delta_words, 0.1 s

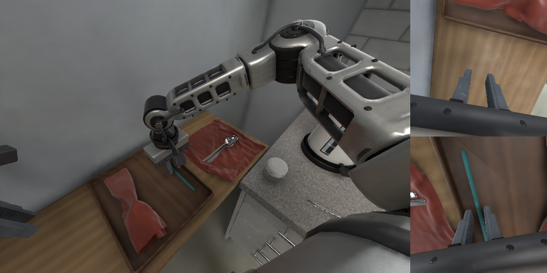R -100 407 272, 0 100 0, -70 0 -71, 20. L -348 329 89, 9 99 9, 71 0 -70, 26. Base. Head -22 45. Camera 441, 0 71 71, 100 0 0

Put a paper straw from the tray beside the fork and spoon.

R down 9 tipaway 0 L right 0 B500500500 E500500
